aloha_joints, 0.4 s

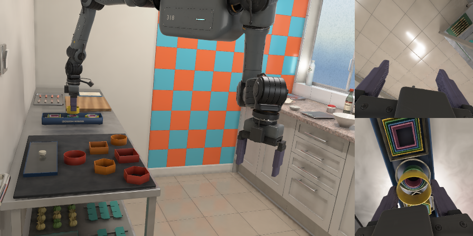R joints -4 91 -82 77 -4 14 123, 61 -704 85, 0 -1 -100, -55 -84 0, 64. L joints -16 -4 29 123 14 -107 -43, 274 421 190, 0 0 -100, 0 -100 0, 94. Torso joints 666. Base. Camera 1080 726 524, -78 -57 -26, -61 79 9
[-0.278, -0.077, 0.513, 2.140, 0.242, -1.868, -0.745, 1.00, -0.066, 1.594, -1.439, 1.350, -0.063, 0.238, 2.139, 0.68, 0.666, 0.000, 0.000, 0.000]

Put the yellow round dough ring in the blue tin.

[-0.279, -0.077, 0.512, 2.140, 0.242, -1.868, -0.745, 1.00, -0.064, 1.560, -1.434, 1.315, -0.069, 0.236, 2.132, 0.65, 0.666, 0.000, 0.000, 0.000]
